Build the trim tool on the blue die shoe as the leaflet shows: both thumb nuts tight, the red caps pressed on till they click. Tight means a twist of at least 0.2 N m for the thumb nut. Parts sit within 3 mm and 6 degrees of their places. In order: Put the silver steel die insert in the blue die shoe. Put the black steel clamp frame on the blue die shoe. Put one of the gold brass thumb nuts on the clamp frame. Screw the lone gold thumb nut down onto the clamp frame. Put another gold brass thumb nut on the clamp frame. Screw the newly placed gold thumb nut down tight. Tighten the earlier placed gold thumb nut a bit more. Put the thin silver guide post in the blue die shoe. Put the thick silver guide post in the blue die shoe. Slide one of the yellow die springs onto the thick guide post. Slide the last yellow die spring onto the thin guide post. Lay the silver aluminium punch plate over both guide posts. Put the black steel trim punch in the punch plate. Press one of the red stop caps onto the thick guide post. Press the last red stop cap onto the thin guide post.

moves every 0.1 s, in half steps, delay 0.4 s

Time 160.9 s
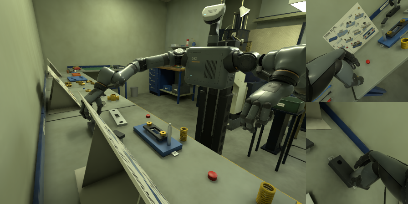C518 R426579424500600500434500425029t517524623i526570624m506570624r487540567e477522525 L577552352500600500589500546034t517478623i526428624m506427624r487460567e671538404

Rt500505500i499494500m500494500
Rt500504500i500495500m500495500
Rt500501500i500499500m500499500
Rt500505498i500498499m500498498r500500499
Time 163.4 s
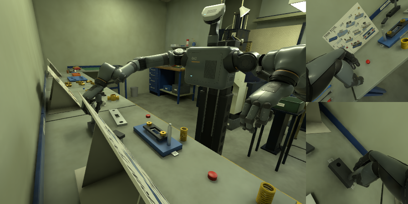C518 R427574424500600500433500425012t517533623i525561624m506562624r486543556e476520527 L577552352500600500589500546034t517478623i526428624m506427624r487460567e671538404

R616502492501514499500
R619502492500512497500
R618502494501512499500
R613504492501512499500
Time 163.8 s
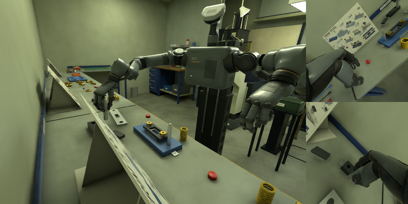C518 R443568423500600500429499430012t517533623i525561624m506562624r486543556e476519530 L577552352500600500589500546034t517478623i526428624m506427624r487460567e671538404

R605506492500512500500
R588508494500510500500e508514465
R565510496501506499500
R535508497501504499500
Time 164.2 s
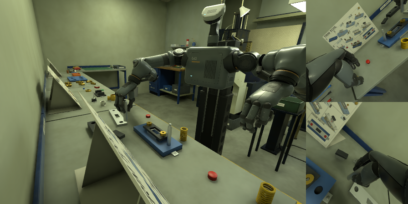C518 R471569421500600500421500438012t517533623i525561624m506562624r486543556e477523527 L577552352500600500589500546034t517478623i526428624m506427624r487460567e671538404

R516508499
hold
hold
hold
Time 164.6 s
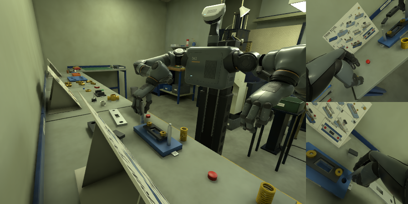C518 R489570420500600499417499444012t517533623i525561624m506562624r486543556e479526520 L577552352500600500589500546034t517478623i526428624m506427624r487460567e671538404

hold
hold
R500500500
R500504500
R501506499
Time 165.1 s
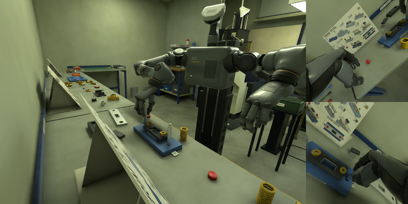C518 R492572419500600500417500445012t517533623i525561624m506562624r486543556e479527519 L577552352500600500589500546034t517478623i526428624m506427624r487460567e671538404

R501506499
R501508499
R500510500
R500508500
R500504500
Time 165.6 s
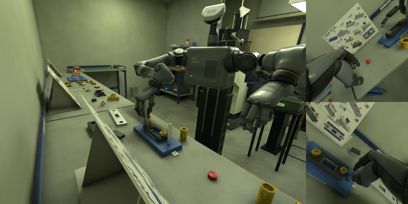C518 R492573419500600500417500445012t517533623i525561624m506562624r486543556e479528518 L577552352500600500589500546034t517478623i526428624m506427624r487460567e671538404

R501502501
hold
hold
R500496500
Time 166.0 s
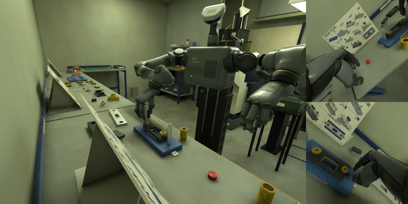C518 R492575419500600500417500445012t517533623i525561625m506562624r486543556e480529518 L577552352500600500589500546034t517478623i526428624m506427624r487460567e671538404

hold
R500500500
R500506500
R501512501
R501514501
R500512500
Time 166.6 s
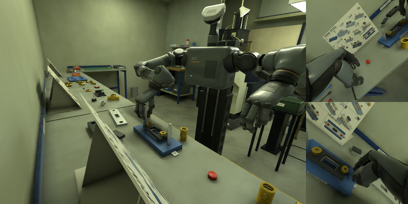C518 R492576419500600500417500445012t517533623i525561625m506562624r486543556e480529518 L577552352500600500589500546034t517478623i526428624m506427624r487460567e671538404

R501508499t501511497i500494498m500494498
Rt500504499i500498499m500498499
Rt500499500i500501500m500501500
Rt500499500
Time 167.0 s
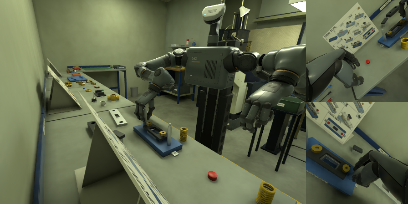C518 R492578419500600500417500445012t517533623i525561625m506562624r486543556e480530519 L577552352500600500589500546034t517478623i526428624m506427624r487460567e671538404

Rt500498500i500502500m500502500
R499500501t500498500i500503500m500502500
Rt500494500i501507500m500506500r500499502
Rt500494500r500498505
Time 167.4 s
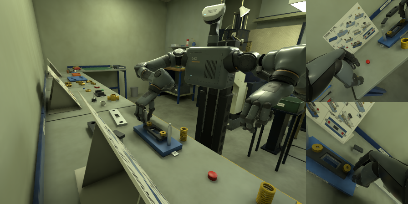C518 R492579419500600500417500445015t517531623i525562625m506564625r486543556e480531518 L577552352500600500589500546034t517478623i526428624m506427624r487460567e671538404

Rr500497506
Rr500498507
Rr500499505
Rr500500504
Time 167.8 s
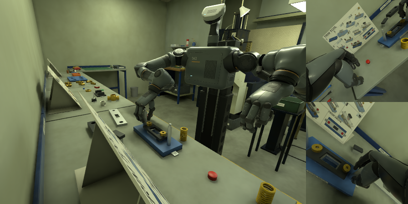C518 R492579419500600500417500445021t517529623i525566625m506566625r486543557e480531519 L577552352500600500589500546034t517478623i526428624m506427624r487460567e671538404

hold
hold
hold
hold
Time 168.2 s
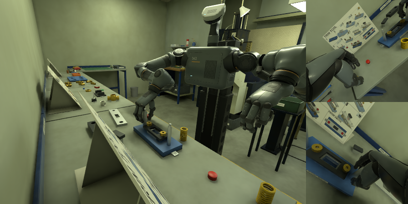C518 R492579419500600500417500445029t517524623i526570625m506570625r487540565e480531519 L577552352500600500589500546034t517478623i526428624m506427624r487460567e671538404

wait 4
R501490501 L493502510500504500500
R501478501 L482506519500512500500t500504500i500496500m500497500
R500460500e493478498 L469514534500522500500t500506500i501494500m500495500
R497444503 L457520548500532500500
R487434515500498500500 L443526562500540500500
R475436529500494500500 L433528574500548500500
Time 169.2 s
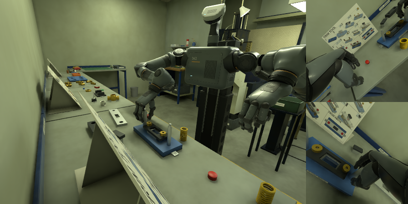C518 R492578419500600500417500445029t517524623i526570625m506570625r487540567e480530519 L576552353500600500590500544035t517479623i526428624m506427624r487460567e671538404

R453448549500488500500 L427530580500552500500
R434464567500484500500e487462594 L425530581500552500500
R422476581500480500500e493456616 L427532583501552501500e443520477
R417480589500478500500e507452625 L430530580501550501500e437526480
